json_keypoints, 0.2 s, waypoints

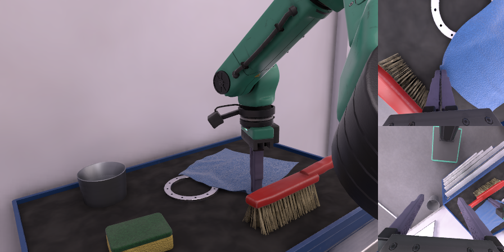R 384 -36 1230, 0 0 -100, 0 100 0, 80. L 480 287 973, -1 -1 -100, 95 31 -1, 2. Camera -102 295 1273, 94 21 -27, 20 -98 -6
{"right": {"points": [383.7, -35.9, 1350.3, 383.5, -86.0, 1230.4, 383.5, 14.0, 1230.3]}, "left": {"points": [480.9, 287.9, 1093.4, 490.4, 290.8, 973.3, 469.4, 283.8, 973.5]}}

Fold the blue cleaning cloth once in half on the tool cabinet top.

{"right": {"points": [384.1, -35.3, 1350.2, 384.0, -85.5, 1230.3, 384.1, 14.5, 1230.1]}, "left": {"points": [480.5, 288.3, 1090.6, 488.6, 290.7, 970.5, 469.1, 284.3, 970.8]}}
